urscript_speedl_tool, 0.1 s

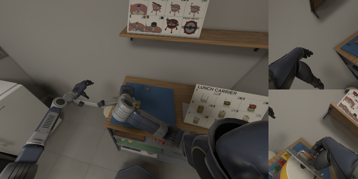R -54 466 392, 0 91 42, 2 -42 91, 19, tips 15 28 124, 21 64 126, 4 61 126, -13 58 122, -27 59 110. L -337 546 510, 16 80 57, -21 60 -77, 96, tips 15 12 123, 21 -106 124, 4 -106 125, -13 -107 122, -28 -104 102. Base. Camera 1563, 0 72 69, 100 0 0

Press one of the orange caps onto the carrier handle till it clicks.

speedl(in_tool([-0.016, 0.148, -0.053, 0.13, 0.05, -0.12]), a=5) # right
rq_move(161) # right
set_thumb([0.000, -0.016, 0.000]) # right
set_index([0.000, 0.000, 0.000]) # right
set_middle([0.000, 0.011, 0.000]) # right
set_ring([0.000, 0.037, 0.004]) # right
set_little([0.000, 0.025, 0.000]) # right
speedl(in_tool([0.000, 0.000, 0.000, 0.00, 0.00, 0.00]), a=5) # left
rq_move(0) # left
set_thumb([0.000, 0.000, 0.000]) # left
set_index([0.000, 0.000, 0.000]) # left
set_middle([0.000, 0.000, 0.000]) # left
set_ring([0.000, 0.000, 0.000]) # left
set_little([0.000, 0.000, 0.000]) # left
set_base([0.000, 0.000, 0.00])
